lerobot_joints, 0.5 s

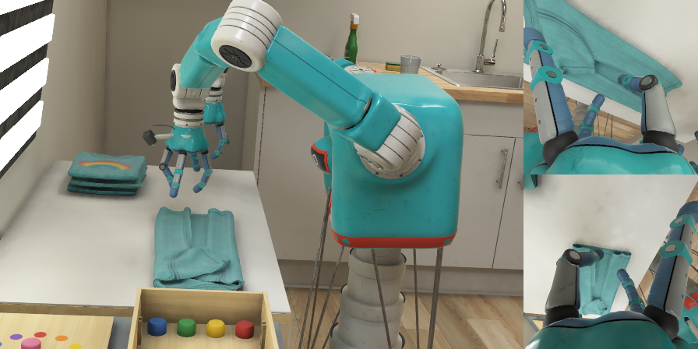R joints 100 57 -79 115 102 -84 -75, 413 -159 885, 0 -1 -100, -89 46 0, 31, tips 0 -22 123, 94 0 110, 0 22 123, -96 0 108. L joints 125 45 -111 106 -60 62 63, 427 109 883, 0 1 -100, 99 -13 -1, 32, tips 0 23 123, 94 0 111, 0 -23 124, -96 0 109. Torso joints 311. Base. Camera 268 1579 1343, 0 -96 -28, -100 -3 8
{"right_j1.pos": 99.5, "right_j2.pos": 57.1, "right_j3.pos": -79.3, "right_j4.pos": 114.7, "right_j5.pos": 102.4, "right_j6.pos": -84.4, "right_j7.pos": -74.9, "right_grip.pos": 25, "right_thumb_x.pos": 0.0, "right_thumb_y.pos": -22.3, "right_thumb_z.pos": 123.0, "right_index_x.pos": 94.4, "right_index_y.pos": 0.0, "right_index_z.pos": 110.2, "right_middle_x.pos": 0.0, "right_middle_y.pos": 22.4, "right_middle_z.pos": 122.9, "right_ring_x.pos": -96.2, "right_ring_y.pos": 0.0, "right_ring_z.pos": 108.4, "left_j1.pos": 125.3, "left_j2.pos": 45.4, "left_j3.pos": -110.9, "left_j4.pos": 106.4, "left_j5.pos": -59.8, "left_j6.pos": 62.3, "left_j7.pos": 62.8, "left_grip.pos": 25, "left_thumb_x.pos": 0.0, "left_thumb_y.pos": 22.7, "left_thumb_z.pos": 123.5, "left_index_x.pos": 93.7, "left_index_y.pos": 0.0, "left_index_z.pos": 110.8, "left_middle_x.pos": 0.0, "left_middle_y.pos": -22.5, "left_middle_z.pos": 123.6, "left_ring_x.pos": -95.8, "left_ring_y.pos": 0.0, "left_ring_z.pos": 108.6, "t1.pos": 310.9, "forward.pos": 0.0, "left.pos": 0.0, "turn_left.pos": 0.0}

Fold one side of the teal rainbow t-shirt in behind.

{"right_j1.pos": 101.0, "right_j2.pos": 57.6, "right_j3.pos": -81.8, "right_j4.pos": 120.3, "right_j5.pos": 102.2, "right_j6.pos": -81.4, "right_j7.pos": -49.7, "right_grip.pos": 27, "right_thumb_x.pos": 0.0, "right_thumb_y.pos": -22.9, "right_thumb_z.pos": 123.0, "right_index_x.pos": 96.5, "right_index_y.pos": 0.0, "right_index_z.pos": 108.2, "right_middle_x.pos": 0.0, "right_middle_y.pos": 22.9, "right_middle_z.pos": 122.9, "right_ring_x.pos": -96.7, "right_ring_y.pos": 0.0, "right_ring_z.pos": 108.8, "left_j1.pos": 121.2, "left_j2.pos": 37.1, "left_j3.pos": -108.0, "left_j4.pos": 91.9, "left_j5.pos": -58.7, "left_j6.pos": 65.9, "left_j7.pos": 53.2, "left_grip.pos": 27, "left_thumb_x.pos": 0.0, "left_thumb_y.pos": 23.7, "left_thumb_z.pos": 123.5, "left_index_x.pos": 96.5, "left_index_y.pos": 0.0, "left_index_z.pos": 108.1, "left_middle_x.pos": 0.0, "left_middle_y.pos": -23.5, "left_middle_z.pos": 123.6, "left_ring_x.pos": -96.1, "left_ring_y.pos": 0.0, "left_ring_z.pos": 108.4, "t1.pos": 310.3, "forward.pos": -0.1, "left.pos": 0.0, "turn_left.pos": 0.0}
